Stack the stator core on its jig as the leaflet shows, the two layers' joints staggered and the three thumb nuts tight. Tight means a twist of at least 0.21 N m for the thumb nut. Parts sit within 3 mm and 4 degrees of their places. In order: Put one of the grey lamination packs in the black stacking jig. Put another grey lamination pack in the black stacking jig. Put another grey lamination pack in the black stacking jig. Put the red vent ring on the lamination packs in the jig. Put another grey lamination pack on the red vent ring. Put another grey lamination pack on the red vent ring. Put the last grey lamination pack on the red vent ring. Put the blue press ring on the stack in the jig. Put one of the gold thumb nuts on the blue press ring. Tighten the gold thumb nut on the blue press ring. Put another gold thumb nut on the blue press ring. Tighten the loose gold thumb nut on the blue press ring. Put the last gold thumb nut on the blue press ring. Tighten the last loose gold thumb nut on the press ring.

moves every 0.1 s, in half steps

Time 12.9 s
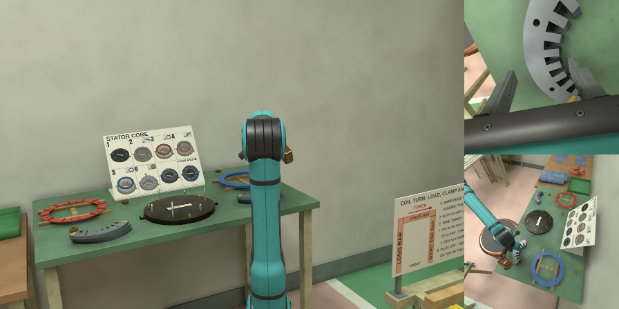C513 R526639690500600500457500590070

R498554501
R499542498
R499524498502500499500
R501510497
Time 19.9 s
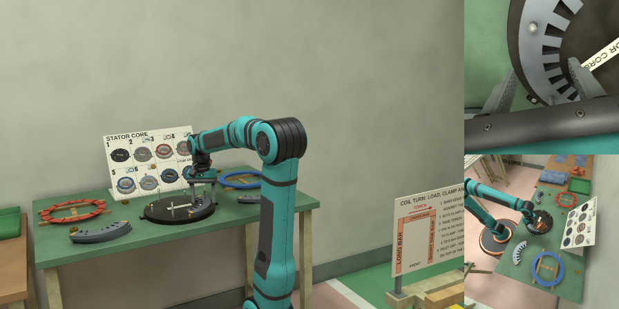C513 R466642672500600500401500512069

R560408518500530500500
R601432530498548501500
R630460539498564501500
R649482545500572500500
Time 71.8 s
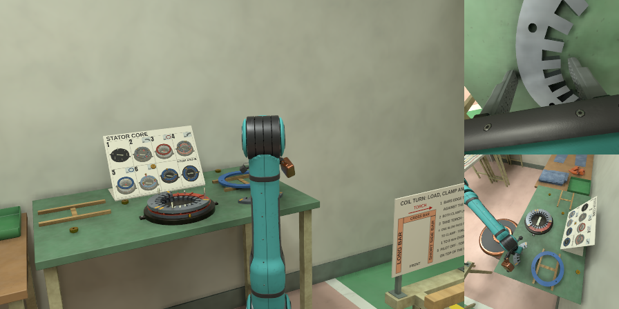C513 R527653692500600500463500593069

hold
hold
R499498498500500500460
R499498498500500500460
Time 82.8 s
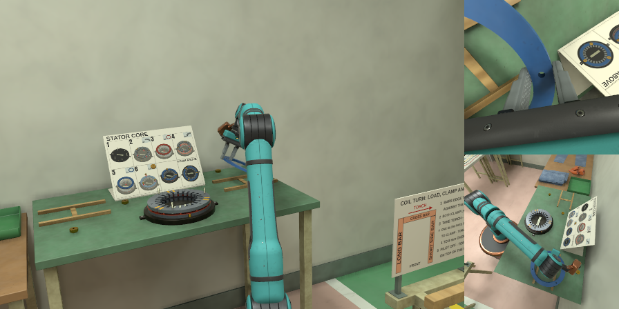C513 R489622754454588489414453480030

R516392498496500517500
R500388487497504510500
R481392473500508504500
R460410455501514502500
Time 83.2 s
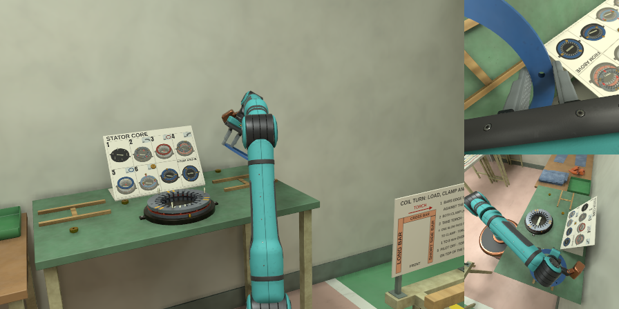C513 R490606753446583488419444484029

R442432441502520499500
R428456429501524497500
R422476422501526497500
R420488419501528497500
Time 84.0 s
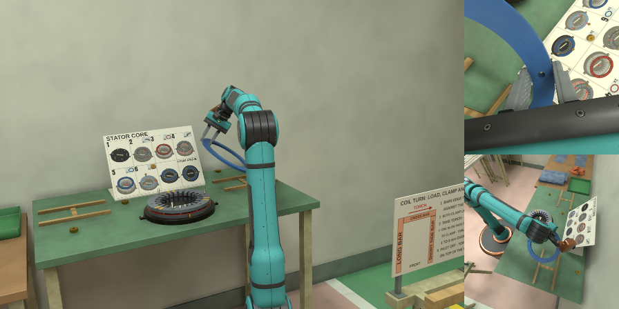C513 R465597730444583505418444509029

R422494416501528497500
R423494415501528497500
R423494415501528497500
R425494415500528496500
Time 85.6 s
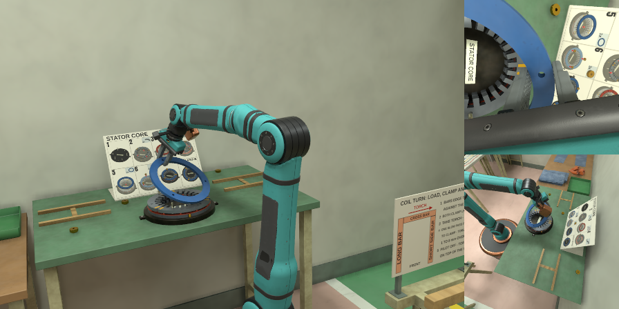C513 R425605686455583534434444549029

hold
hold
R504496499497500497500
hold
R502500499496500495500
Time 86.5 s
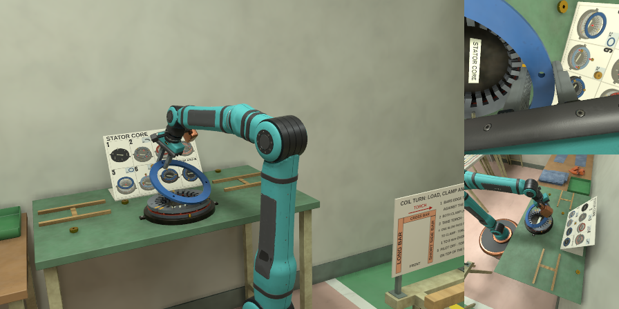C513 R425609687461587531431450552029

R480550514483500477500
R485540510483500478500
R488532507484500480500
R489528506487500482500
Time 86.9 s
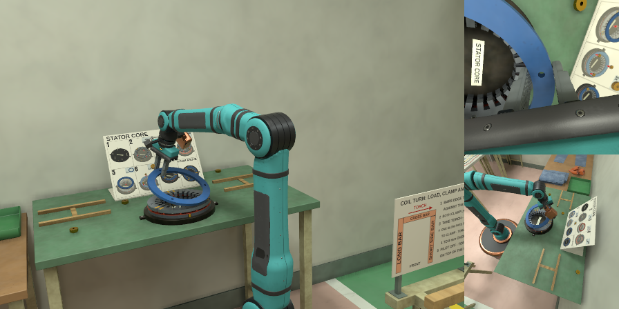C513 R421617689471593522426464556030

R489526504487500483500
R493526503487500483500
R496524506487500483500
R498524507487500483500
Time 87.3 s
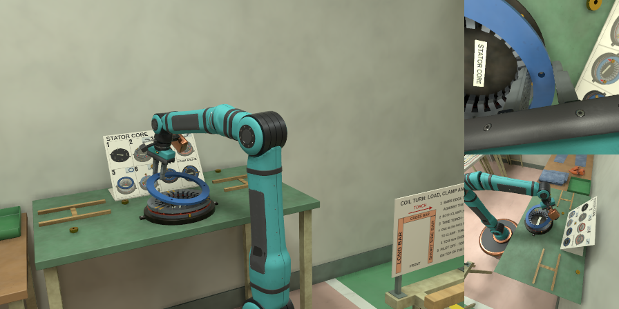C513 R420622690480597516423474558030

R498524505488500485500
R498528501487500483500
R497532499487500483500
R497532499487500483500
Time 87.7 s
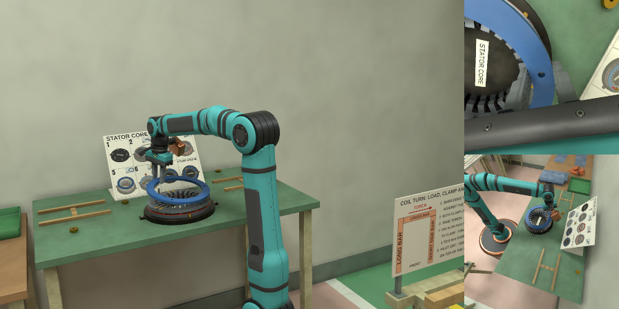C513 R419627691488599510421485559030

R499532498490500485500
R499526498491500488500
R501522497493500492500
R501518497493500494500
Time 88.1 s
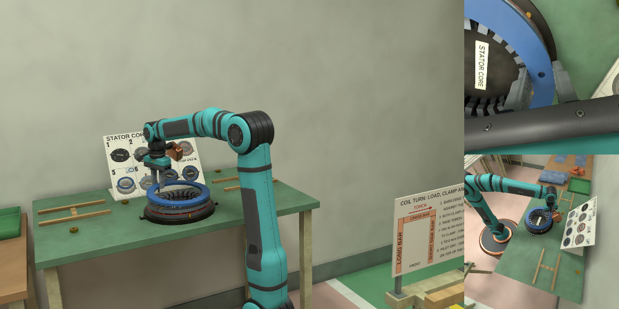C513 R419633691494600505420492560030

R502516499493500494500
R502514499495500491500
R501514497495500491500
R501512497495500491500
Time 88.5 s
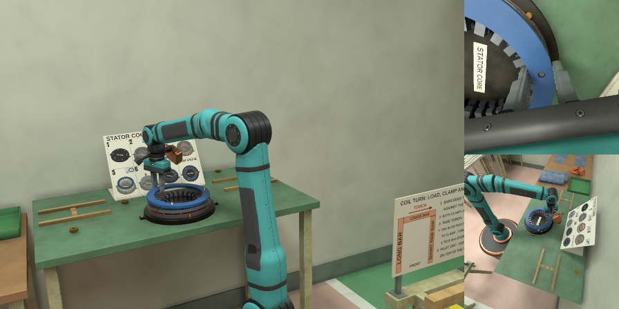C513 R419636691497600503420496560030

R501512497493500492500
R502510499493500492500
R498508501
hold
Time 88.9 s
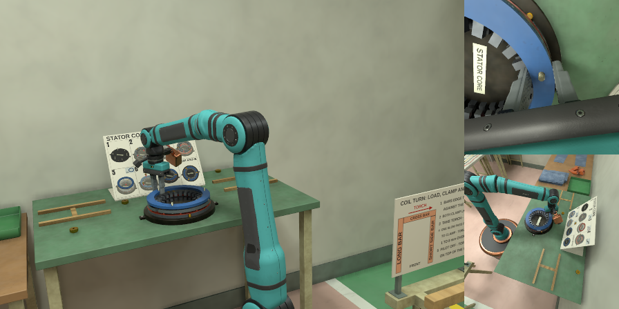C513 R419639691501600501420500560030

R500500496
R502496495
R506496498
R504496500
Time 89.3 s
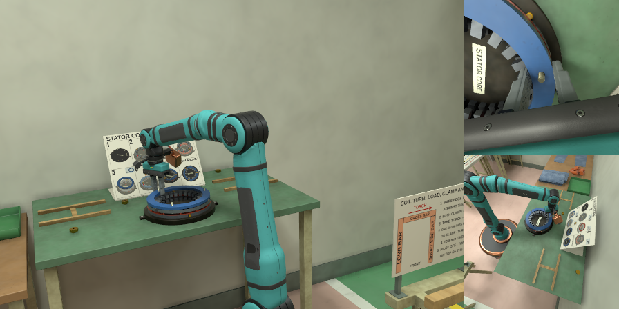C513 R419639691501600501420500560030

R500496500
R497498499496500495500
R499500498
R501500497
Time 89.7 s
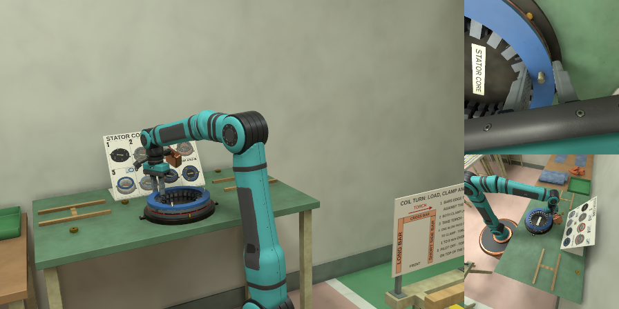C513 R419640692502600500420501560030

R501498497
hold
R501496497
hold
hold
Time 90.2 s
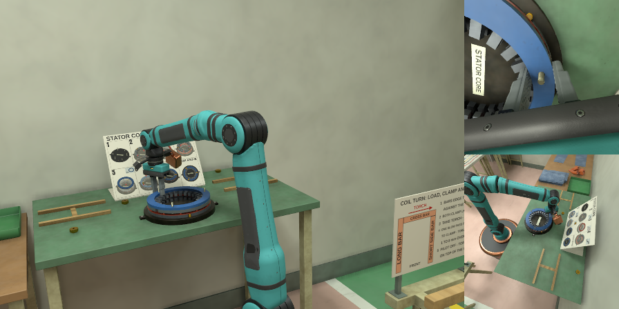C513 R419640691502600500420502560030

R501498497500500500516
hold
hold
hold
R502492499
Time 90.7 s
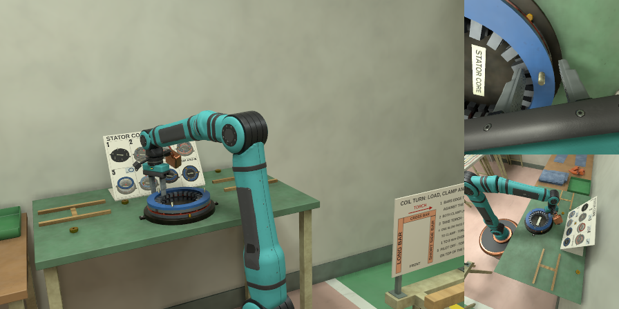C513 R419640691502600500420502560046

R502480499
R493458498500494500500
R478436498500484500500
R444434498500460500497
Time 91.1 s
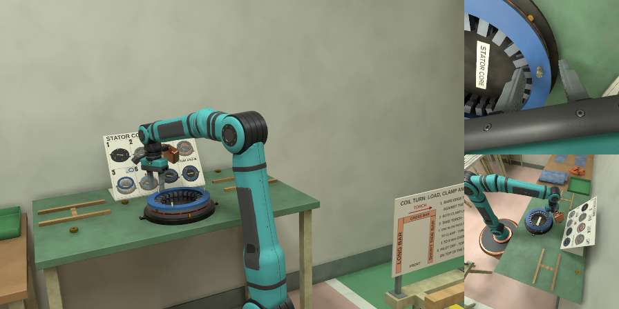C513 R417634691502600500417502556046

R402454496498432501500
R366478495498408501500
R346492494498394501500
R339496492499388503500
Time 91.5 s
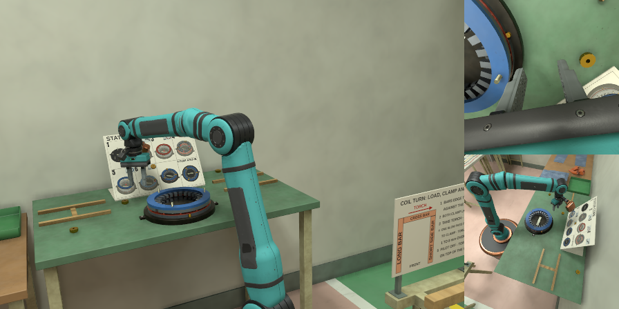C513 R395629691502600500400502508043

R338498490497386503500
R349504497497384503500
R371512508497378503500
R415524525500376504500
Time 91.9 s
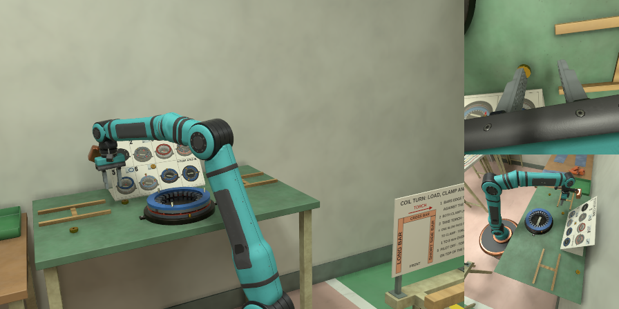C513 R371631691502600500417502444043

R470536545500372504500
R520544559500382504500
R556548564499396503500
R566542556499422503500
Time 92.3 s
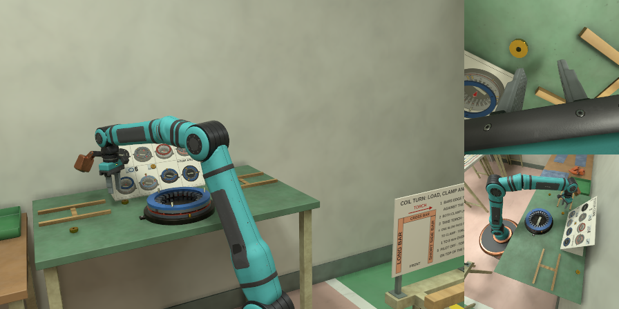C513 R373638700500600500469500405043

R557530543501446502500
R538518526500468500500
R520508514500484500500
hold
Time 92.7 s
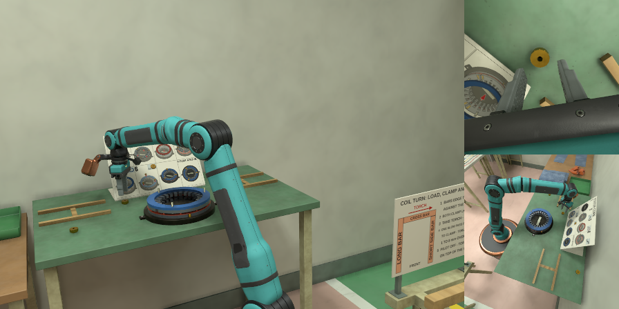C513 R379642705500600500488500401043

hold
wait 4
R504498500
hold
hold
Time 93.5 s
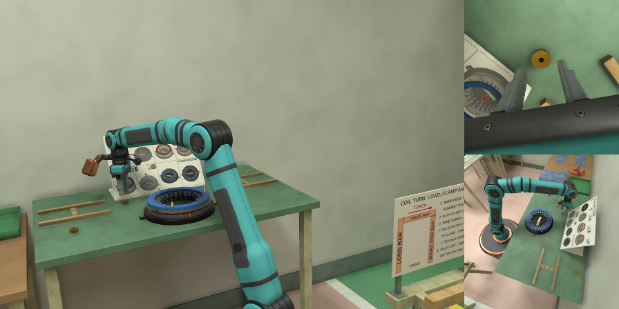C513 R380642705500600500488500401043

hold
hold
R502508499
R502520499
R504540499
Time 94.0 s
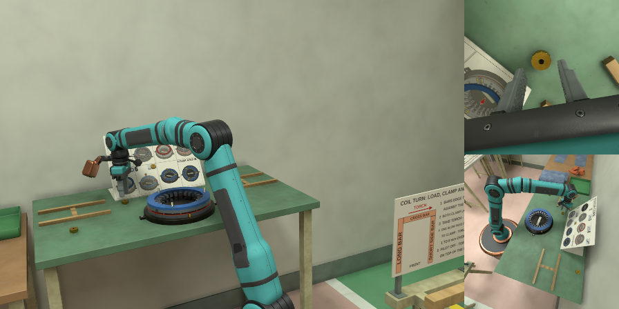C513 R380644705500600500488500401043

R504552499
R504552499
R502540499
R502522499
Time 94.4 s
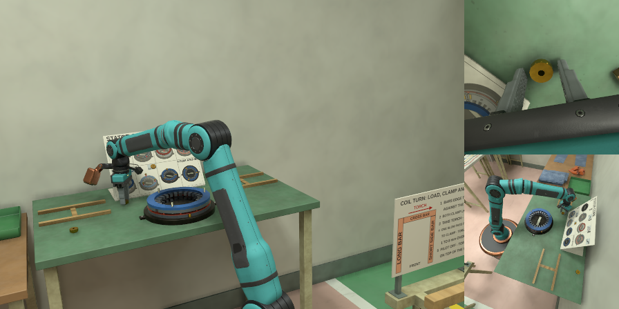C513 R380652705500600500488500401043

hold
hold
hold
R503498501500500500460
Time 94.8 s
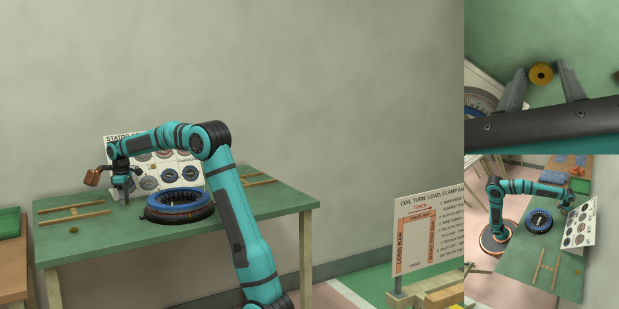C513 R380653705500600500488500401041

R503498501500500500460
R502498499500500500470
hold
R502496499
R502486499
R502470499
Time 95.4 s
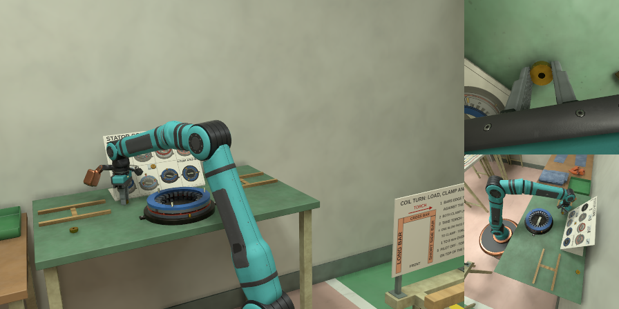C513 R380653705500600500488500401027

R504438499
R507412495500496500500
R519394482500480500500
R538392464500460500500
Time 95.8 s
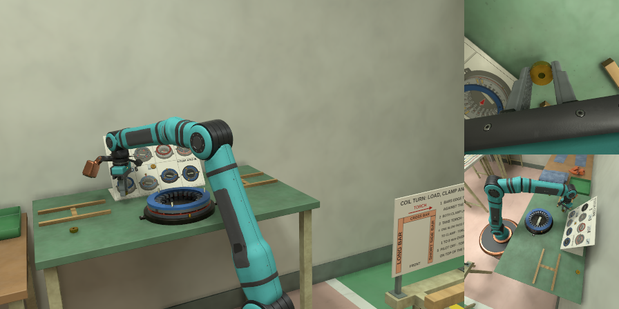C513 R381641704500600500491500400027

R564414438500430500500
R587442414500404500500
R601472400500386500500
R607488394500378500500
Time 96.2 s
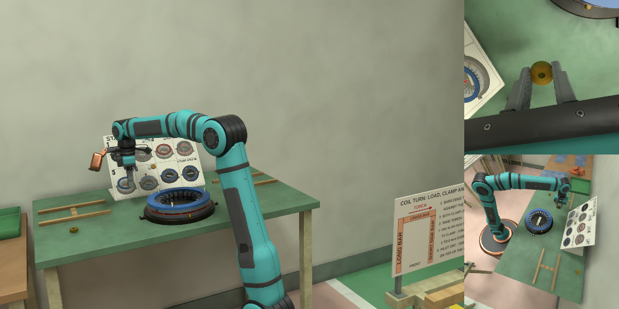C513 R393630692500600501538501408027

R611498392497374499500
R612502390497374499500
R612502390499374498500
R612502390499374498500
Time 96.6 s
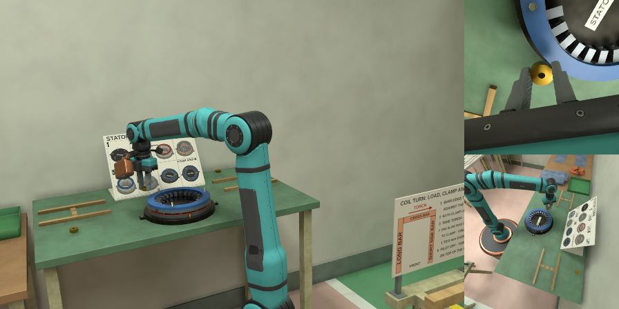C513 R410630675499600501590501456027

R612502390499374498500
R611502392499376498500
R601502400499386498500
R589502411499400498500
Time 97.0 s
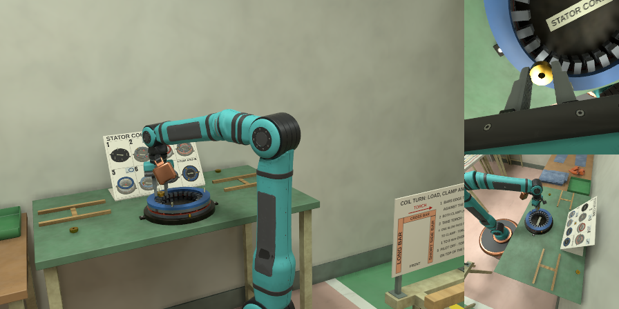C513 R428631657499600501597501525027

R567502432499424498500
R546502453499448498500
R527500475499470498500
hold
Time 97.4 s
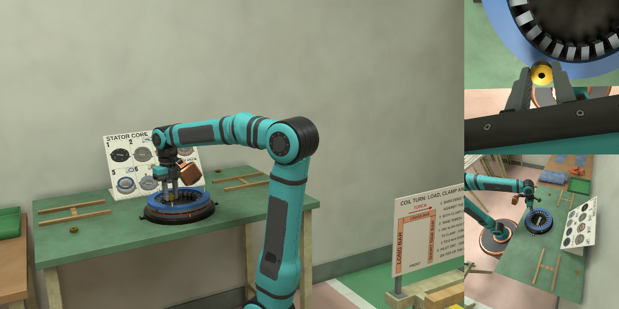C513 R437631648500600500581500558027

hold
hold
hold
R501500497
R501504497
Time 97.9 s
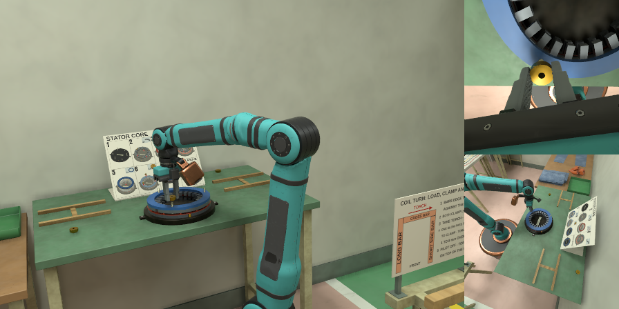C513 R438631648500600500580500560027

R499508498
R500512500
R502516499
R502518499
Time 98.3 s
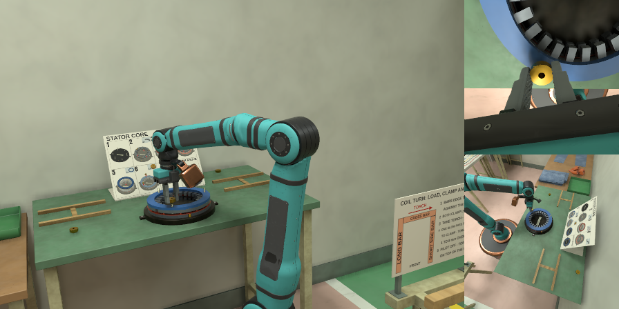C513 R438634648500600500580500560027

R501516497
R501514497500506500500
R502510499500544500500
R502504499500586500500
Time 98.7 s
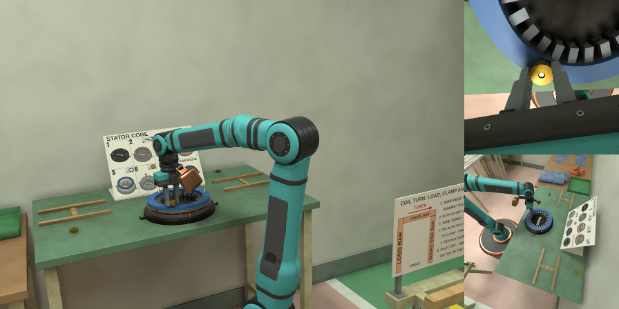C513 R438636648500600500587500550027

R502500499500620500500
R502500499500634500500
R502500499500638500500
R502500499500640500500
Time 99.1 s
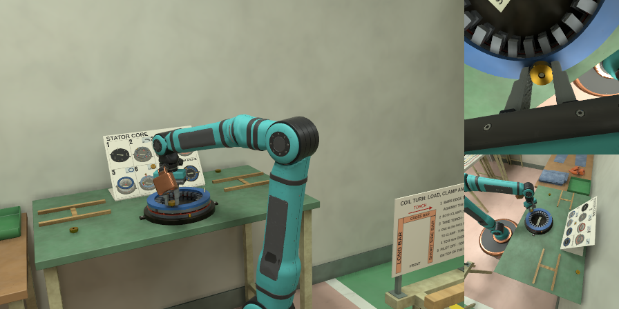C513 R438636648500600500597500477027

R502500499500640500500
R502500499500640500500
R502500499500640500500
R502500499500640500500
